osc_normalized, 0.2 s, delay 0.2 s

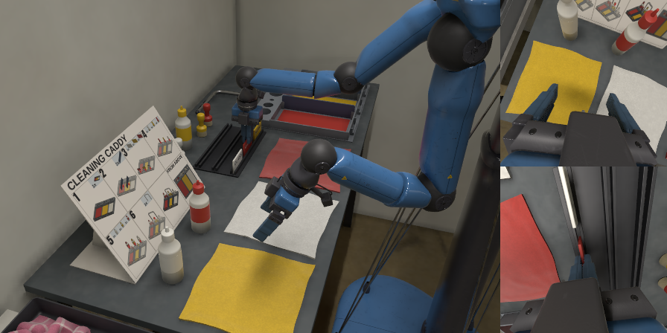R 636 -145 879, 0 0 -100, 100 0 0, 5. L 417 360 979, 50 7 -86, 14 -99 0, 94. Base. Camera 170 1178 1708, 27 -78 -56, -95 -33 0

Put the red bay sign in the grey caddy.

[0.000, 0.000, 0.030, 0.000, 0.000, 0.000, 1.00, 0.000, 0.000, 0.000, 0.000, 0.000, 0.000, -1.00, 0.000, 0.000, 0.000]
